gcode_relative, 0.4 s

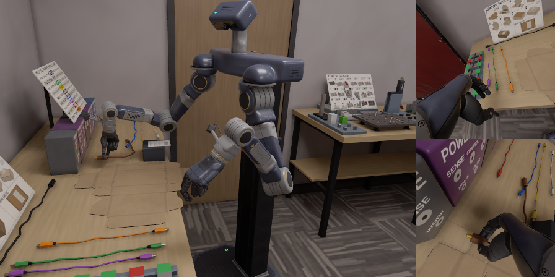R 538 -356 58, 28 35 -89, -30 -85 -43, 16, tips 16 29 124, 23 59 126, 7 60 126, -11 43 56, -22 42 51. L 380 332 176, 1 -21 -98, -100 -9 0, 29, tips 15 -25 124, 24 -69 126, 6 -69 125, -10 -40 66, -22 -39 59. Base. Camera 739 1084 667, -44 -83 -35, -89 46 2

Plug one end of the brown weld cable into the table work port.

T1 G91 G1 X15.6 Y-4.3 Z-0.8 A0.0 B0.1 C-0.5 S0.2
T2 G91 G1 X-0.3 Y-0.1 Z0.1 A0.0 B0.0 C0.0 S29.1
